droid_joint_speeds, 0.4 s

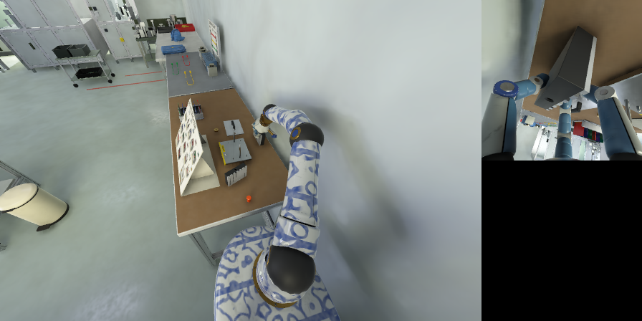R joints 33 62 35 60 -32 37 -93, 769 -165 911, 50 2 -86, -3 100 0, 19, tips 0 -28 147, 7 11 142, -6 10 142. Torso joints 539. Base. Camera 16 132 1561, 64 -16 -75, -24 -97 0

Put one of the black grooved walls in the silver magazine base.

[-0.06, -0.14, -0.04, -0.03, 0.05, 0.17, 0.16, 0.97, 0.000, 0.000, 0.000, 0.006, -0.004, 0.000, -0.007, -0.001, 0.000, 0.000, 0.000, 0.000, 0.000]
